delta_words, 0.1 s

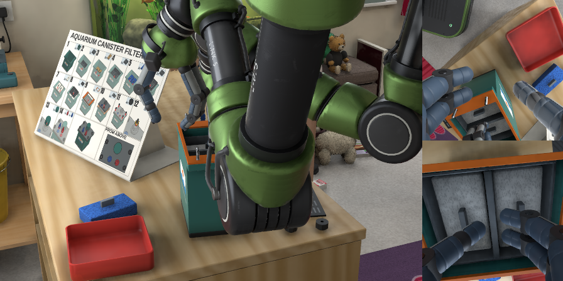R 1 491 1136, 1 100 -6, 15 -6 -99, 14, tips 0 -16 144, 12 16 146, -12 16 146. L -70 376 957, 0 100 0, -93 0 36, 40, tips 0 30 146, 12 -28 146, -12 -28 147. Base. Camera 672, -1 40 92, 100 2 0

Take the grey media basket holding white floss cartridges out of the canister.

R down 20 away 1 tipaway 0 open 4t500497501i500501501m500502501 L right 0 open 1t500500500i500499500m500499500 B500500500
